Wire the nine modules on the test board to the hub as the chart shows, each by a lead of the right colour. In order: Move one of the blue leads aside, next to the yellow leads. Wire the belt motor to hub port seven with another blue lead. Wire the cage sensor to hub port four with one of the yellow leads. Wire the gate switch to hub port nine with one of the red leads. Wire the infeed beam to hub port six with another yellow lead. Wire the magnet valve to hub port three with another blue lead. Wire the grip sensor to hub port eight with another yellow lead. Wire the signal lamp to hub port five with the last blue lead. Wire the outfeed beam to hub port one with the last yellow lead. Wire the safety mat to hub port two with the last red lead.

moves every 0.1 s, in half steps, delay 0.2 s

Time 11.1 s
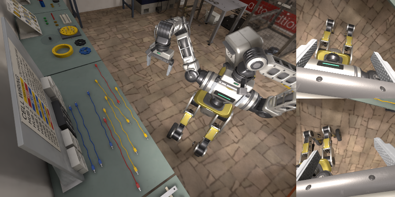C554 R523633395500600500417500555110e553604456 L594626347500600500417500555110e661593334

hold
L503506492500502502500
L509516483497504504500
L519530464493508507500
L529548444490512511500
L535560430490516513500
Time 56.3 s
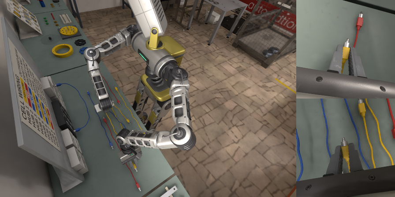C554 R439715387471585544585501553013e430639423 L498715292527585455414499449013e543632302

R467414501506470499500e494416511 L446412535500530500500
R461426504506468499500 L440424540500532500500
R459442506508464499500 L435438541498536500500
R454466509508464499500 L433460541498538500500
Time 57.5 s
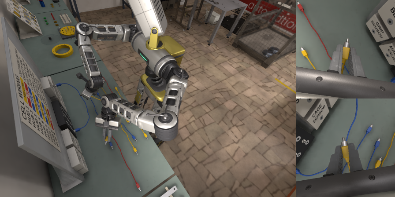C554 R415688390446581524525488596013e421614439 L460684317489585448402500522013e523618306

R463506505506462499500 L434494549500536500500
R463506503508464499500 L436494551500538500500
R463508503506464499500 L436496551500538502500
R462516500506462499500 L432506553500538502500
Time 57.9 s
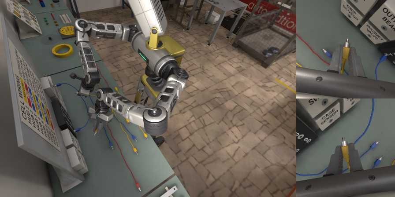C554 R406689391442581512496482598013e418614447 L446683328475585453412500548013e514616310

R460528498506462499500 L426518552500538500500
R456550496506464499500 L424538547500538500500
R452568495506464499500 L425556541500536500500
R456580494504472499500 L434574533502528502500
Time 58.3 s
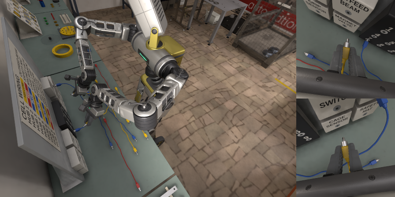C554 R398693391441581500469477592013e416614453 L430685339462584462429500571013e504617315

R462582494502480498500 L446578520502520502500
R475566494502490500500e497552495 L466564509
R486542498e499538496 L481542503500504500500
R494520499 L494522501
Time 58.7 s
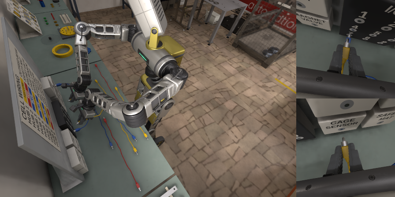C554 R388709390443582491450475583013e414623455 L416699346455584471446500584013e495627321

R498506500 L500508498
hold
hold
R492500497 L491500495
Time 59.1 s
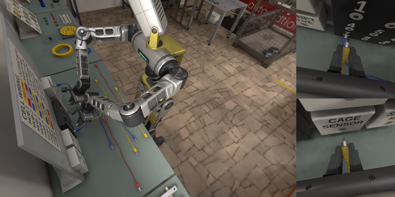C554 R386715390443581490449474582013e414629454 L413705347454584472448500585013e493630323

R485500494 L483500489
R483500491 L481500489
R483500491 L483500491
R485500490 L485500492
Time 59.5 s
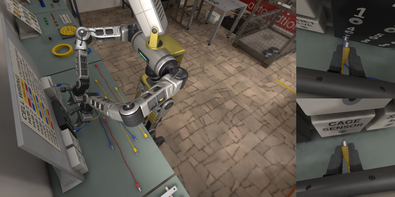C554 R385715389443581490449474582013e414629454 L412705345454584472448500585013e492630324

R487500490 L487500490
R483498489 L485500492
R481498489 L481500489
R478500487 L480500487
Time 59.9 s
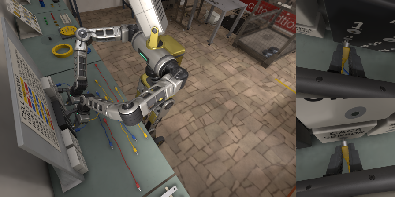C554 R382715388443582491449474582013e414629452 L409705344455585472448500585013e491631325

R476500486 L478500487
R478500487 L478500487
hold
R481500489
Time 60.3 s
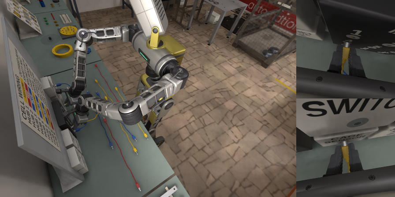C554 R381715387444582492449474582013e415630451 L407705343455585472448500585013e491631326

hold
R483500491
R489500494 L491500495
R496500499497498504512 L498500500499500504512
R498500500
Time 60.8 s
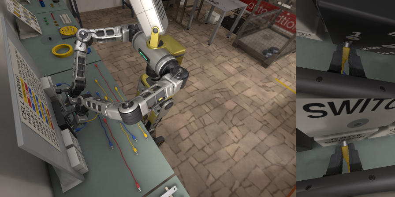C554 R381715387444582492449474582013e415630451 L407705343456585472448500585013e490631326

R500500500
L502500500
R502496500 L504498501
R508488501 L508488503
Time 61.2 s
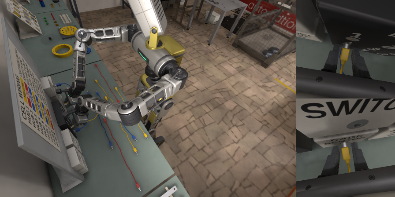C554 R380715386443582491449474582025e414630452 L407705342454585472447500585025e491631325

R516476502 L513474508
R516472502 L513470506
R514468502 L512468500
R518450501500502500500 L519452497500498500500
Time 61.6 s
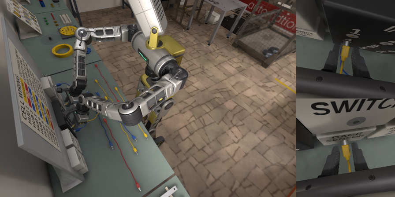C554 R382712387443581490449474582025e414628453 L409702344454584472448500585025e492629324

R527428498498506500500 L533432493500494500500
R541416498496516497500 L549418483500484500500
R551416497496526497500 L561420471500474500500
R561432497494532499500 L573440456500466498500
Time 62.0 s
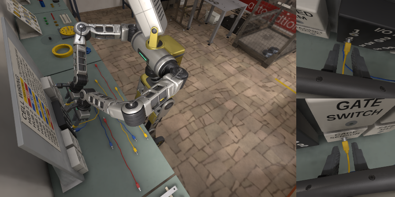C554 R386701387443581491451475583025e414621455 L413691343454584471446499584025e496623321

R569456496494536499500e515472466 L581464445500464498500e555466472
R573488499494538497500 L580496437500462498500e553486471
R575512501492538497500 L576520434500460498500
R573526501492538499500 L575536432500460498500
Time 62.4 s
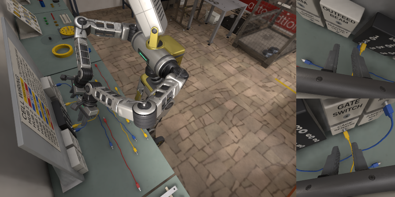C554 R399686387443582500470479593025e416613451 L429678334462584462429499570025e506614314

R575530501492538499500 L572540434500462500500
R575532501492538499500 L574540434500462500500
R574532503492538497500 L574538436500462500500
R575532501492538497500 L572540436500462498500
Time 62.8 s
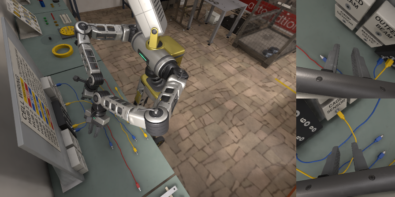C554 R415690387445583511498485599025e419616442 L445684320475585453411499547025e517617308

R577532501494538497500 L572540438500462498500
R577532499494536497500 L572538438498462500500e542514488
R577532499492536499500 L574538440500464500500
R577532499492538499500 L572538440500464500500
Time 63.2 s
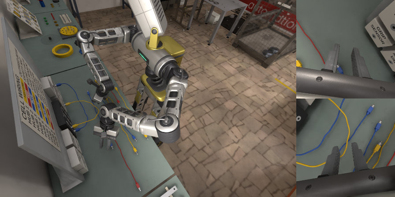C554 R432697387452585522526490596025e423623432 L461693306489585448402500520025e528622304

R577532499492538499500 L574540440500462498500
R575532497492538497500 L572538440500462498500
R572532492492538497500 L571538444500462500500
R552530477492538499500 L571538446500462500500
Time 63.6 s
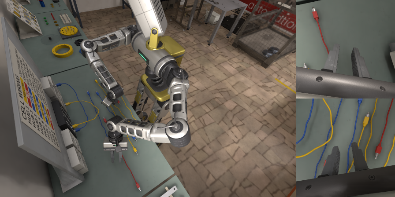C554 R449704387460587530551495586025e429631424 L477701293504585447400500491025e537625302

R526530461492536499500 L571536446500464500500
R492528442492536497500 L566534451500464500500
R466526430492534497500 L558532460500466500500e516506500
R447522432494522499500 L543528472500476500500
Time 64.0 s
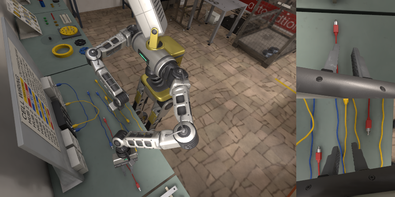C554 R460711382470589535573498568025e435639418 L493709281519585451407500464025e546629302

R440516441496510499500 L525522483500488500500
R451512460 L513514492
R467506477498500502500 L507508497
R484502487 L502504498
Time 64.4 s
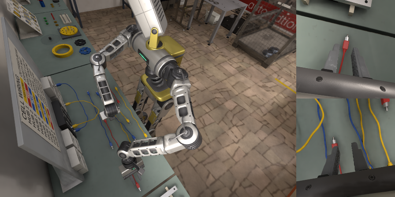C554 R451716368478590537585499553025e441643413 L502716274528585455415500447025e548631302

hold
hold
hold
R492522513500500500497 L502520484
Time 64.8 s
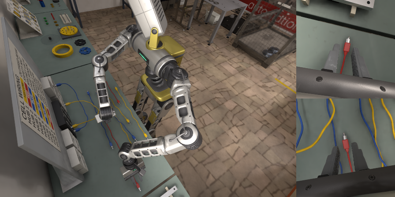C554 R446717365478591536585500553025e443643412 L503717274528585455415500447025e549631302

R484544524500502500497 L506542471
R487550518 L505548479
R497538506 L501538492
R502526500 L500526500
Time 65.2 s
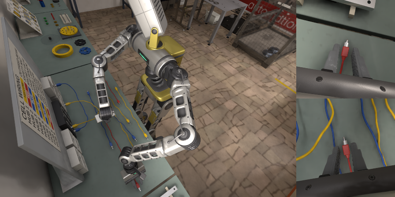C554 R444723368478591536585500552022e441646414 L504723270528585455415500447025e547633302

R500516500 L500516500
R500510500 L500508500
hold
hold
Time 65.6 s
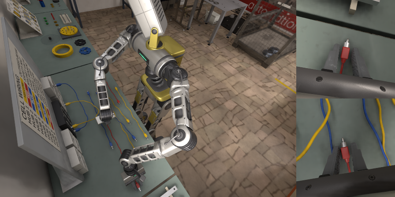C554 R444728369478591536585500552022e443649414 L504728270528585455415500447025e545636302

R500498500500500500478 L500500500500500500475
hold
hold
hold
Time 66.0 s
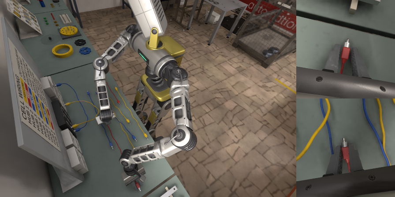C554 R444728369478591536585500552014e443650414 L504728270528585455415500447014e545636302

hold
hold
R506492503 L497486504
R515482508 L495466507
R526466514 L492438515
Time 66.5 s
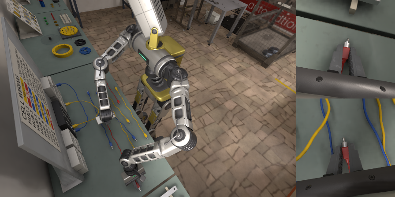C554 R444728369478591536585500552013e443649414 L504728270528585455415500447013e544636302

R538452520 L487416520
R541442524 L482402526
R536440528 L477402531
R518442529500492500500 L466410541500508500500e496466501
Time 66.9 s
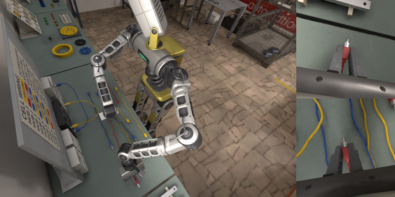C554 R451719372478591536585500553013e439645415 L502713273527585455415500447013e549631302

R500444528498482500500 L452426552498520498500
R476450527496472499500 L439450560498528498500
R456458524494466501500 L430472566500534500500
R444464520494462501500 L425486570500538500500
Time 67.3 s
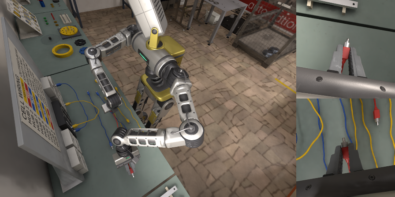C554 R453707378474591532580502560013e433637419 L493695283523585452410500456013e549625302

R441464518494462501500 L422494573500538500500
R437466515493464503500 L422500575500538500500
R437466515493464503500 L422500575502538500500e429492514
R437466515496462501500 L422500575502538500500e429492518
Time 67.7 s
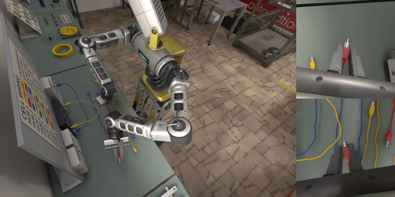C554 R441699382466592518560506580013e424628430 L477692299509584447402500483013e537622303

R439466515494462501500 L422500575500538502500e430492522
R439466515493464503500 L422500577500538502500
R439464513493464503500 L422498579500538500500
R441464514494462501500 L422500579500536500500
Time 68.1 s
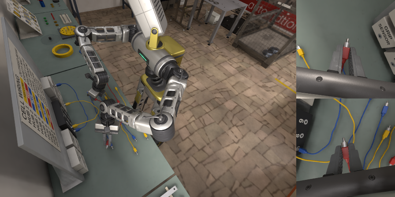C554 R428691385461592504535511593013e418621443 L460692315494584447401500511013e521621306

R443464514494462501500 L420500579502538500500
R441464514493464503500 L422500579502538500500
R442464512493464503500 L422500579500538500500
R444464512494462501500 L421500581500538502500
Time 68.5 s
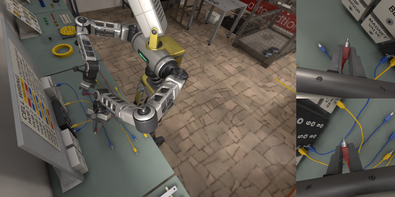C554 R415683388461591488507516598013e414617460 L442692332480585451408500539013e506621313

R443464514492462501500 L421500581500538502500
R444464512492462503500 L421500581500538502500
R444466512493462503500 L421502581500538500500
R448476510493462503500 L424510578500538500500
